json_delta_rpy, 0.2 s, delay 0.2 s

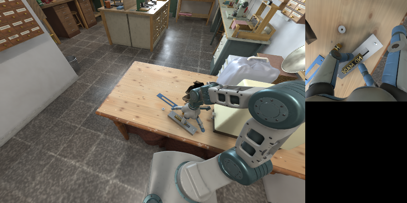R 402 7 68, 1 0 -100, -82 57 -1, 26, tips 0 -23 158, 120 0 141, 0 23 157, -118 0 143. Camera 14 175 726, 61 10 -79, 17 -99 0

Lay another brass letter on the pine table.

{"arm": {"position": {"x": -0.6, "y": 0.0, "z": 0.0}, "grip": 0.17}}
